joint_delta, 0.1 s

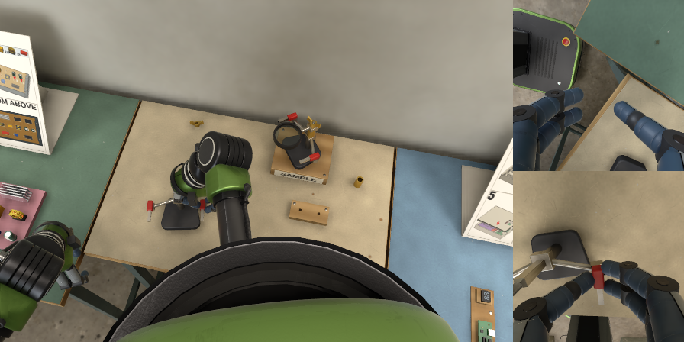R joints -3 1 90 37 -85 97, 470 -142 89, -1 -5 -100, -10 -99 5, 7, tips 0 -12 145, 12 11 146, -12 12 146. L joints -30 -22 111 -28 -60 -133, 358 115 99, 0 0 -100, 98 17 0, 32, tips 0 25 146, 12 -24 147, -12 -24 147. Torso joints 783. Base. Camera 101 -211 995, 44 -6 -90, -9 -100 2

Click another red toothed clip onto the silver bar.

R500501495500503489493t500513494i500488495m500488495 L500500500500500500501t500501500i500500500m500500500 B500500500
